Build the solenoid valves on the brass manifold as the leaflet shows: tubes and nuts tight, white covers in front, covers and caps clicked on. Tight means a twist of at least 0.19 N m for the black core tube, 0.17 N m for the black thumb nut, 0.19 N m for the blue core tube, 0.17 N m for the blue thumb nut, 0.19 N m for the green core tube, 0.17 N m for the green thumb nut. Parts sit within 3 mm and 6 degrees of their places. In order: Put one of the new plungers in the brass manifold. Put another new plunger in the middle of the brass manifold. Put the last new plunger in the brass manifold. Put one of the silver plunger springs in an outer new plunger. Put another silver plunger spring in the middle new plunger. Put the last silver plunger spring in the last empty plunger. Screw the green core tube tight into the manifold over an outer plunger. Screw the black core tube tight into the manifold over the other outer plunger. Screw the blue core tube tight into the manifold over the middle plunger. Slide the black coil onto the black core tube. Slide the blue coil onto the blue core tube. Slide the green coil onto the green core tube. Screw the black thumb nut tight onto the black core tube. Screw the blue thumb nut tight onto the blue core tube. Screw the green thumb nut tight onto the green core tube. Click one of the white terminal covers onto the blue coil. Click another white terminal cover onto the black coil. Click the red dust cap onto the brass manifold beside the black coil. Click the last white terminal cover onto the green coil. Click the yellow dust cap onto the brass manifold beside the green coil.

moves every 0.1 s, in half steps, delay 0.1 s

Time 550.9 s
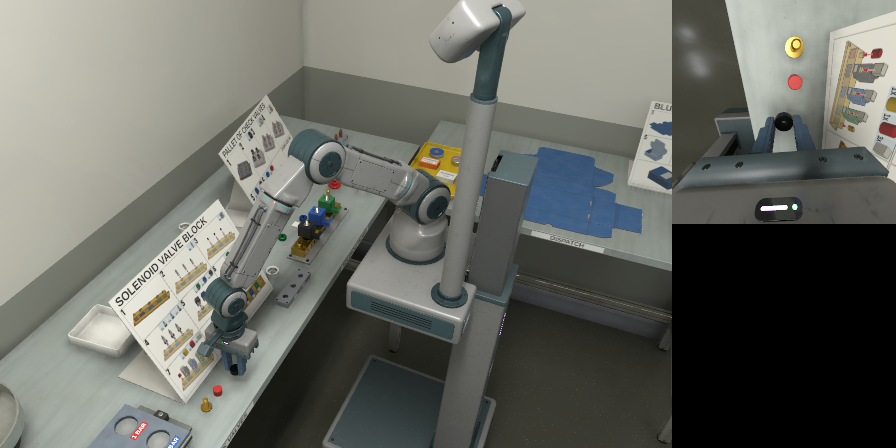C537 R447777478500600499407500537026e494657520

R526438610500460500500
R529446630503452499500
R531452639503448499500
R532454641501448498500
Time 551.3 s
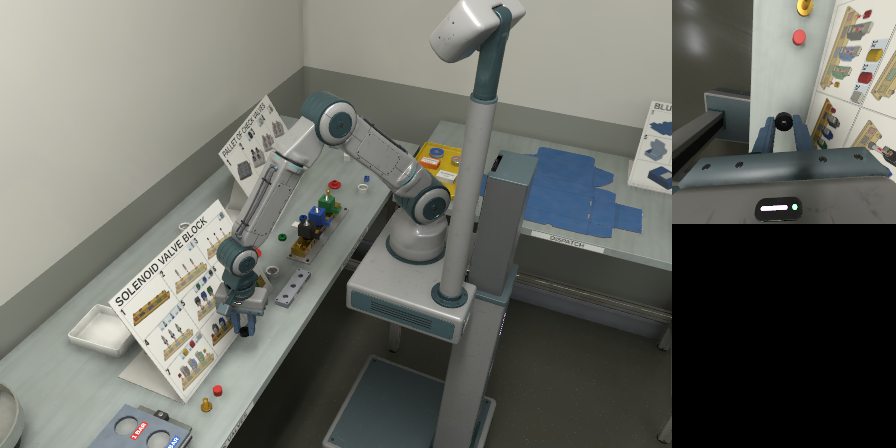C537 R452764498500600500401500512025e500642536

R534456640500448500500
R534462640500448500500
R536474641501448498500
R537482645501448498500e551470570
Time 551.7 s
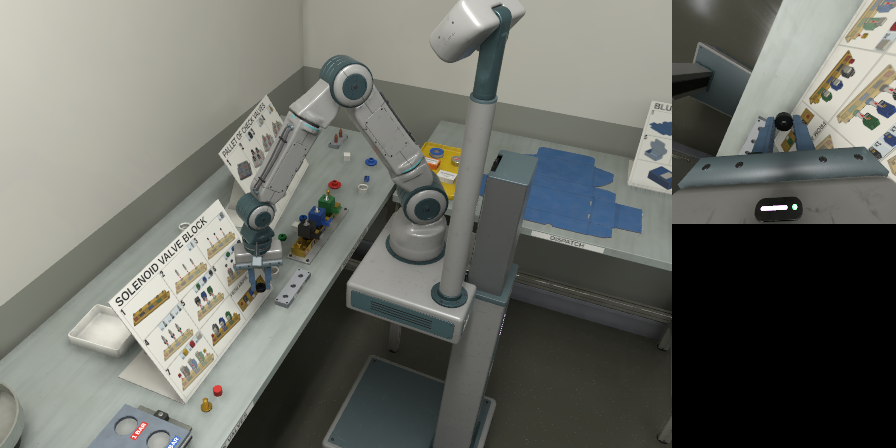C537 R459755526500600500403499476025e510631556

R540486647501448498500
R543484645502448501500
R544494644502448501500
R544506642500448500500
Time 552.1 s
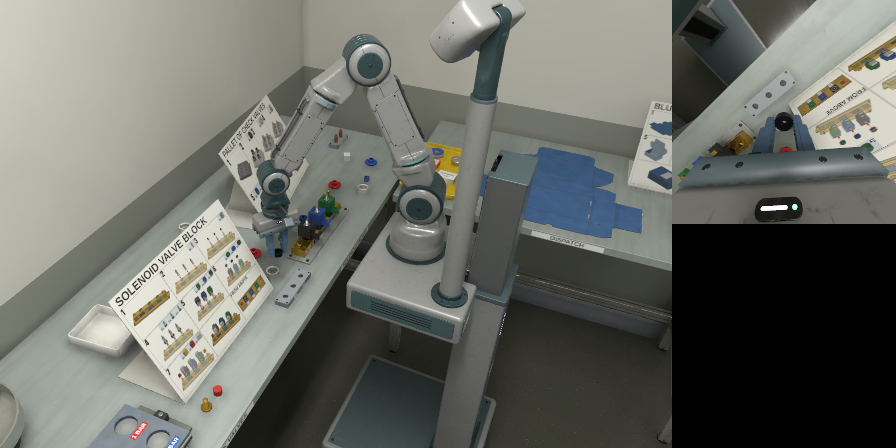C537 R467752556500600500418500442025e521625570

R544518642501448498500
R544524642502448501500
R541528632502452501500
R539530616500458500500e512516572
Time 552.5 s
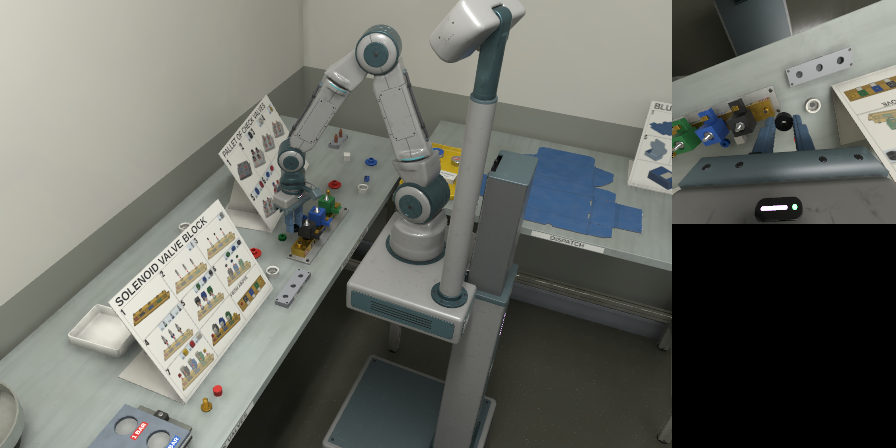C537 R476755585500600500444500417024e528624582

R529526585501470498500e510516565
R517520553502480501500e509514550
R506510524e505508527
hold
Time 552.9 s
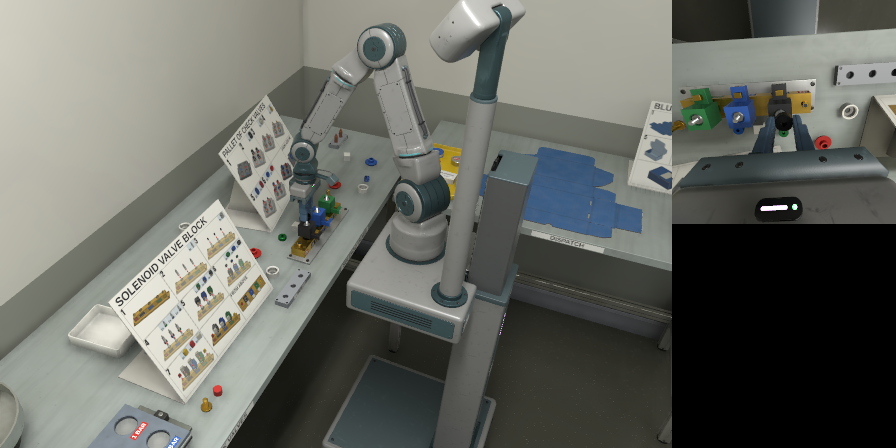C537 R483760603500600500465500406024e530628596

hold
R501500498
hold
R501502498
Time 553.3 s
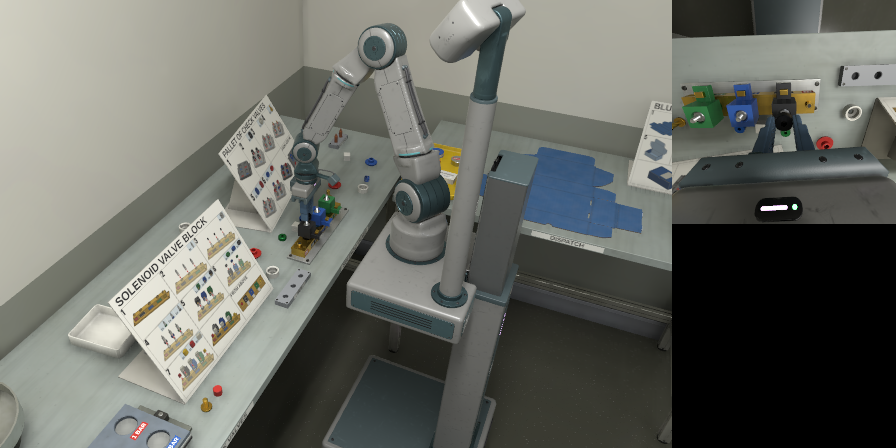C537 R483761604500600500466500406024e530628597

R500506500
R500510500
R500512500
R500512500
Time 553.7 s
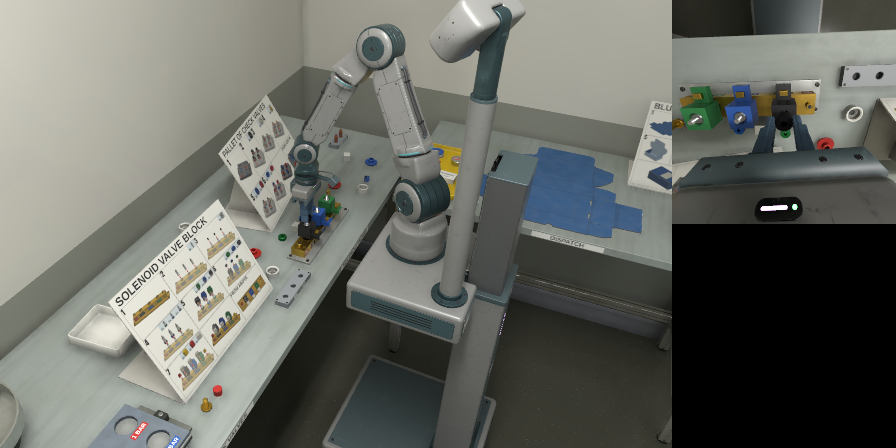C537 R483762604500600500466500406024e530628597

R500514500
R501514498
R503514499
hold
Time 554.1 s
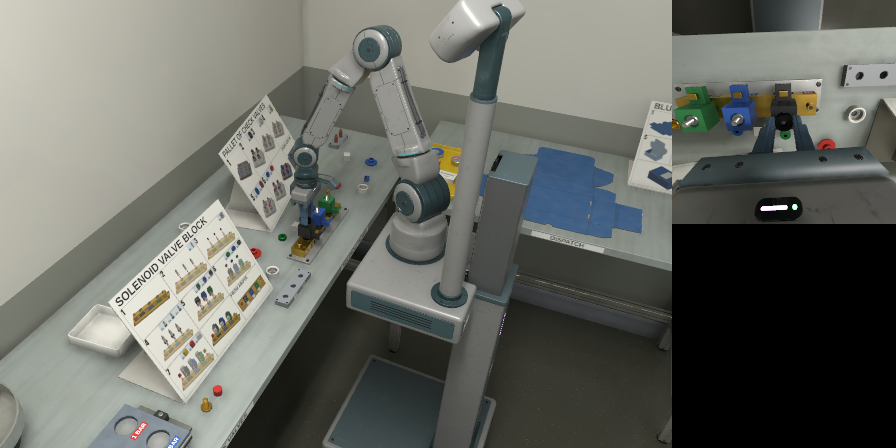C537 R482764604499600501466500406025e528629598

hold
R503502497499550497500
R503502497499600497500
R503502497498624499500
